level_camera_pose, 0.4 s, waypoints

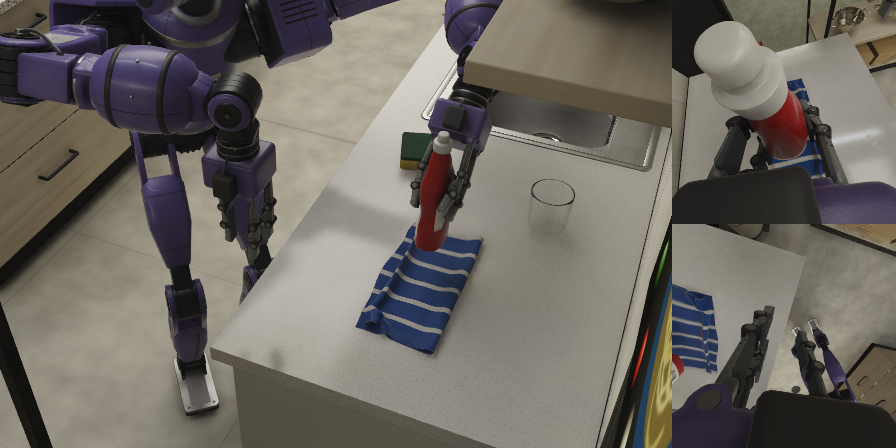R -142 902 1032, 0 100 0, -93 0 36, 40. L 166 894 1105, -35 64 -68, -89 -1 45, 46. Camera 1068, 0 65 76, 100 0 0
R465726508500600500407500536040 L542723526465564432411499545046

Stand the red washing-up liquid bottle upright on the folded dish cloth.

R464726508 L537731506468564430409500542036
